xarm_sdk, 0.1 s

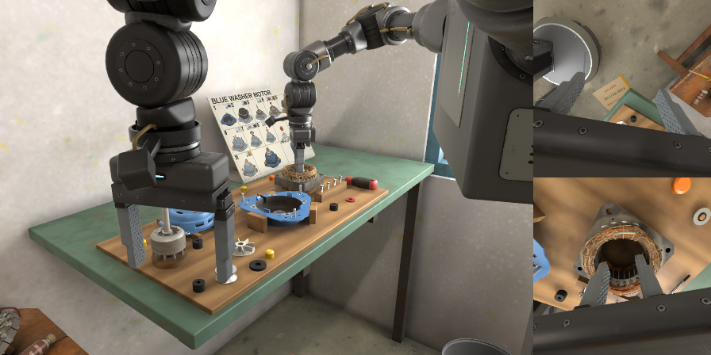R 449 -489 85, 0 0 -100, 33 -94 0, 36. L 421 271 204, 0 0 -100, 100 0 0, 96. Base. Camera 218 611 430, 27 -91 -32, -96 -28 -1
right.set_servo_cartesian([448.6, -488.8, 85.0, -179.9, 0.0, 19.1])
right.set_gripper_position(276)
left.set_servo_cartesian([420.9, 270.5, 204.2, -179.8, 0.2, 90.1])
left.set_gripper_position(742)
base.move(0.0, 0.0, 0.0)

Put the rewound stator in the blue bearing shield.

right.set_servo_cartesian([448.1, -490.1, 72.8, -179.9, 0.0, 19.1])
right.set_gripper_position(500)
left.set_servo_cartesian([421.2, 269.4, 204.0, -179.8, 0.1, 90.1])
